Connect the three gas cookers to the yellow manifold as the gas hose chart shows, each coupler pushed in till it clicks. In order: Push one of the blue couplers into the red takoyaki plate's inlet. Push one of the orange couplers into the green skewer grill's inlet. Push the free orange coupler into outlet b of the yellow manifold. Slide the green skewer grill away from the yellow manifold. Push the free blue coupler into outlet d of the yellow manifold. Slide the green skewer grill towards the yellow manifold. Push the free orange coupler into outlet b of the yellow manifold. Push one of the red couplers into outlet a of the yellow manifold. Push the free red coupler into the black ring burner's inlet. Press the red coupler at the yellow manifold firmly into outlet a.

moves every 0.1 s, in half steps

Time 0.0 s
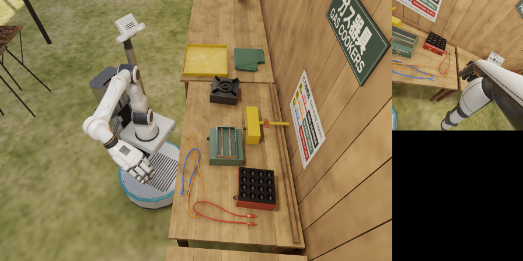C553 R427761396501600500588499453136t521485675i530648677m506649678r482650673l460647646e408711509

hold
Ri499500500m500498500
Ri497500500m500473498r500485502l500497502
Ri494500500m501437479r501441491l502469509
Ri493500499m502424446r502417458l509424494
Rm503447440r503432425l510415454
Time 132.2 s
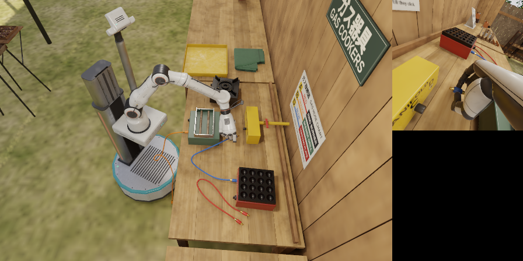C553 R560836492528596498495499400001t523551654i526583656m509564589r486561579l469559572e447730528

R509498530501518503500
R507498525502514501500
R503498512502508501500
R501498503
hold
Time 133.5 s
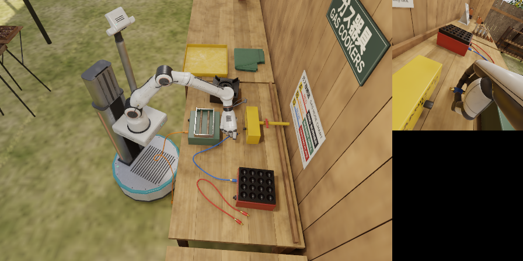C553 R562836496526596496487500401001t522551653i525583656m509564589r486561579l469559572e451734530

hold
hold
hold
hold
Rt507517493
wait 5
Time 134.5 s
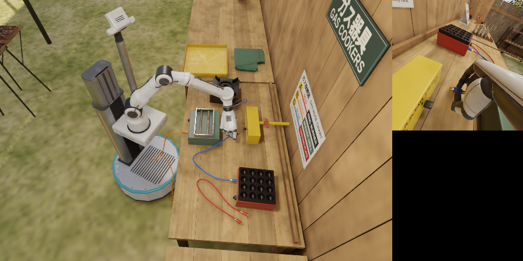C553 R562836496526596496487500401001t523551654i525583656m509564589r486561579l469559572e451734530

hold
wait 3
Rt508517493
hold
hold
hold
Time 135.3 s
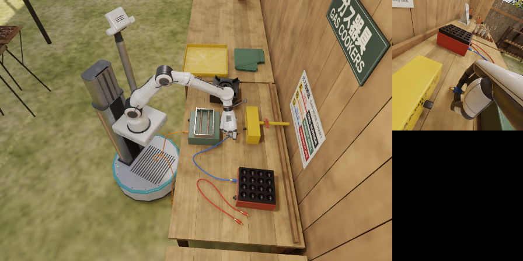C553 R562836496526596496487500401002t524551654i525583656m509564589r486561579l469559572e451734530

hold
hold
hold
hold
hold
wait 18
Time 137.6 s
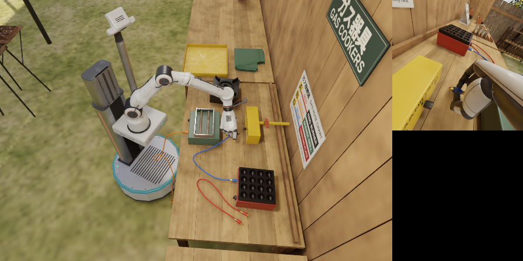C553 R562836496526596496487500401002t525550654i526583656m509564589r486561579l469559572e451734530

hold
hold
R501500498505502504500
R507502499509504510500
R511504496510506513500
R510504498510506511500
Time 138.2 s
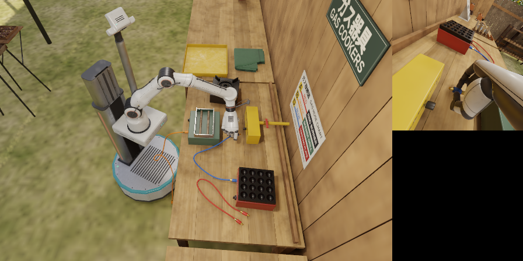C553 R563837496520598501484504401002t526550654i526583656m509564589r486561579l469559572e455737529

R510502498510506511500
R510502498510504511500
R510504498510504511500
R508502497509504510500
hold
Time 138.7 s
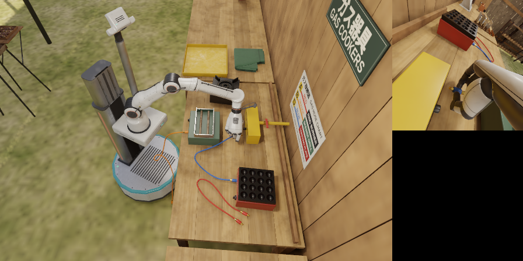C553 R566838495509599509480511403002t526550654i526583656m509564589r486561579l469559572e462746527

R499500502502502501500
R497498501
hold
R500496500
R509496500
